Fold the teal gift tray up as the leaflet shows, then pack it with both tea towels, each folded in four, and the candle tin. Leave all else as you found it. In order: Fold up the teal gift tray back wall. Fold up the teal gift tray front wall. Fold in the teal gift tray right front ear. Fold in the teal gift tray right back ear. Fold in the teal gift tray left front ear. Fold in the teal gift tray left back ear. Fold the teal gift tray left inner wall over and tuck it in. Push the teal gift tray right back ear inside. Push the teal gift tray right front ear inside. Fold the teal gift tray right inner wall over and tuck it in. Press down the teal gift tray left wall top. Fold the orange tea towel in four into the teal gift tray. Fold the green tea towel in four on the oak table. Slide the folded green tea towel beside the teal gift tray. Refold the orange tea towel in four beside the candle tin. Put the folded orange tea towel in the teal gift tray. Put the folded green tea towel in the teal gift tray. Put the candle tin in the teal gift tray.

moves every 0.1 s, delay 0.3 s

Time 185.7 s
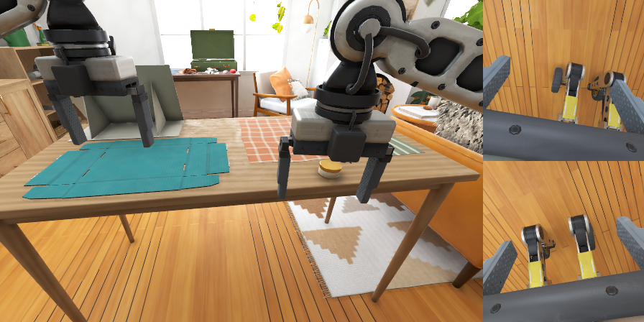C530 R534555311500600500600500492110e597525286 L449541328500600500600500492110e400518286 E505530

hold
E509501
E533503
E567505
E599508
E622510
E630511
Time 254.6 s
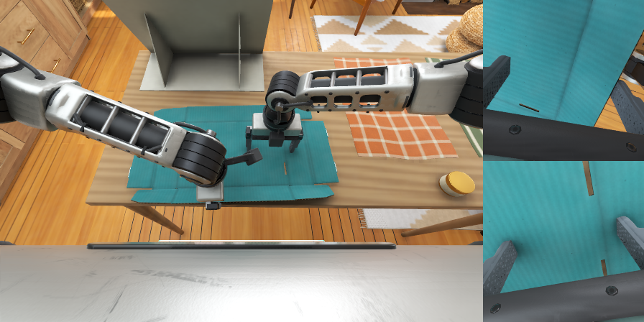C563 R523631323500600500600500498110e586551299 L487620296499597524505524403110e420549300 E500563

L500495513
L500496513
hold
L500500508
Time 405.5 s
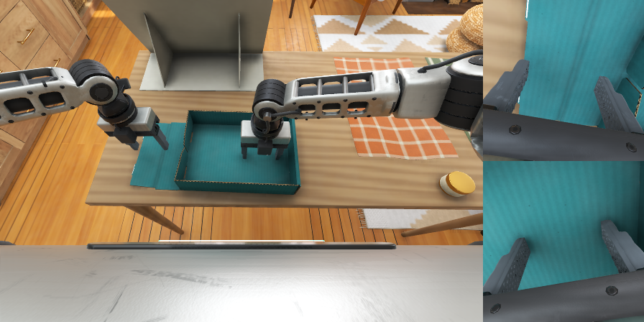C563 R516631317500600500600500497079e582553300 L442623320508600499600492496073e387545274 E500563

L499513501
L500512502
L500509502
L500505501
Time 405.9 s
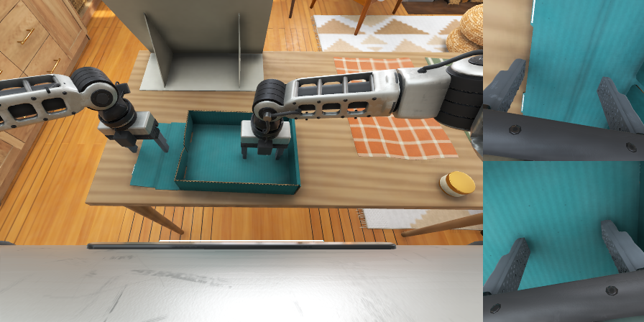C563 R516631317500600500600500497079e582553300 L440627320508600500600492496080e387546274 E500563

L500503501
hold
hold
L501501501
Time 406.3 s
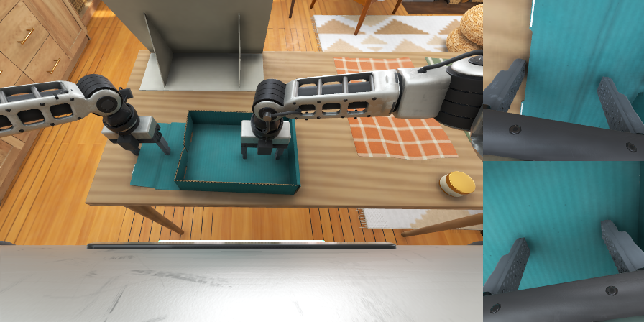C563 R516631317500600500600500497079e582553300 L440630320508600500600492496080e388548274 E500563

L502501501
L503501501
L503501502
hold
hold
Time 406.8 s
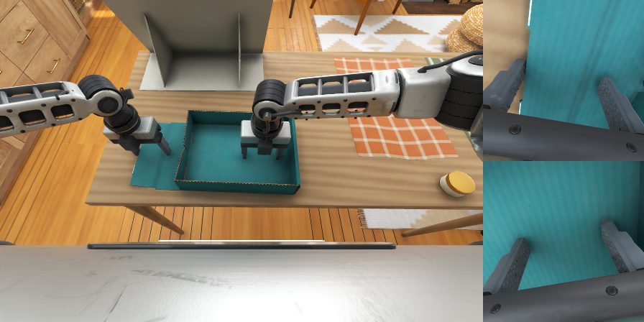C563 R516631317500600500600500497079e582553300 L441630320508600500600492496080e388548274 E500563

L501501501500500499497
hold
L502501501
L503501501500500499497
hold
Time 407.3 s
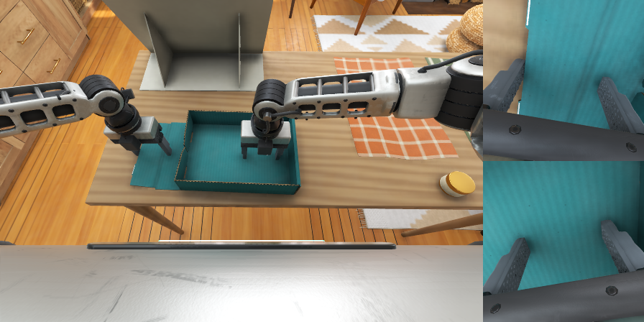C563 R516631317500600500600500497079e582553300 L441630320508600500600492496079e388548274 E500563

L504501501500500499497
hold
L504501501499501499497
hold
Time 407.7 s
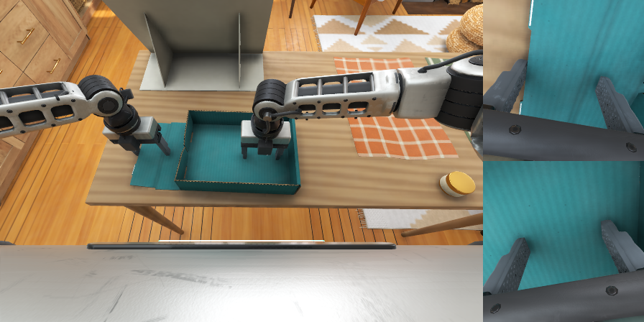C563 R516631317500600500600500497079e582553300 L441630320508600500600492496076e388548274 E500563

L505501501500500498497
L505501501500500498500
L506500501500500498497
hold
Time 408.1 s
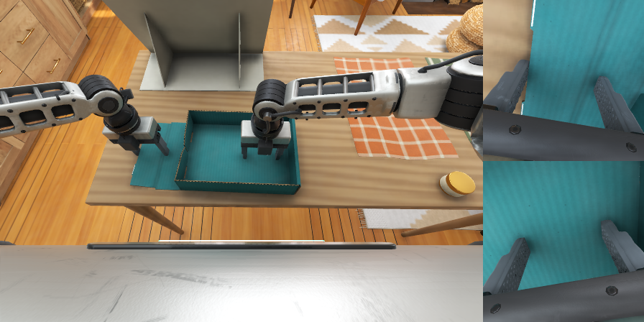C563 R516631317500600500600500497079e582553300 L440631320507600500600493496072e388548274 E500563

L507501501499501498497
L507501501
L508501501500500498497
hold
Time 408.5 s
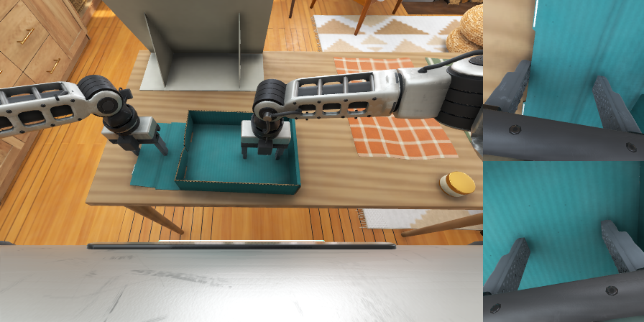C563 R516631317500600500600500497079e582553300 L440630320507600500600493497069e388548274 E500563

L508500501
hold
L508500501500501497497
hold
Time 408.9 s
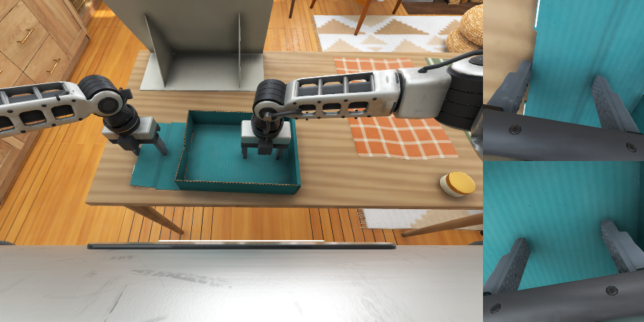C563 R516631317500600500600500497079e583553300 L439631320506600500600494497066e388548274 E500563

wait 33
L509500501
L510499501
L510497501
L510496501e501497503
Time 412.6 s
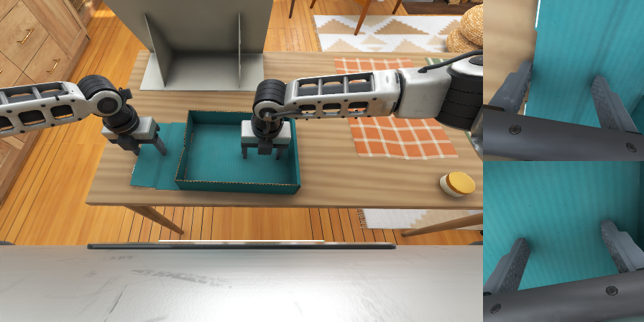C563 R516631317500600500600500497079e582553300 L439631320506600500600494496065e388548274 E500563

L510496501
L510496501
L510495501
L510495501
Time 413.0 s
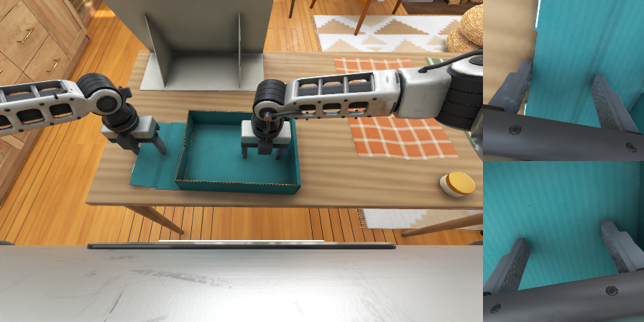C563 R517631317500600500600500497079e583553300 L440629320506600500600494496065e388547274 E500563

L511495501
L511496501
L511496501
L511496501
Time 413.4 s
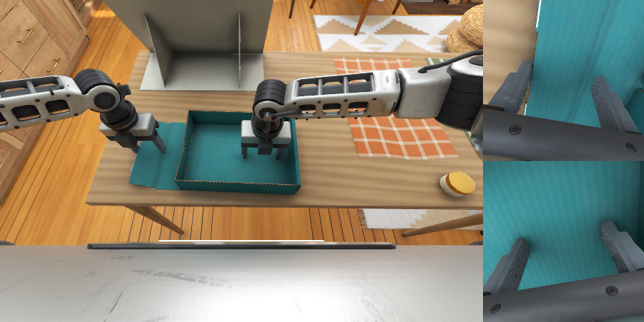C563 R516631317500600500600500497079e583553300 L440627320506600500600494496065e388546274 E500563

L511496501
L511496501
L511496501
L511496502499501497497
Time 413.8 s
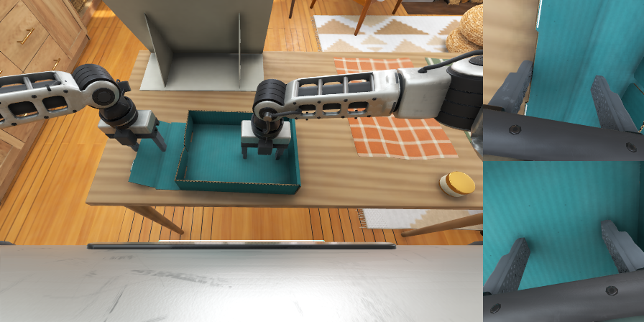C563 R516631317500600500600500497079e582553300 L441624320506600500600494496065e388545275 E500563

L511497501
L512497501500500497497
L511498501
L510499501500501497497
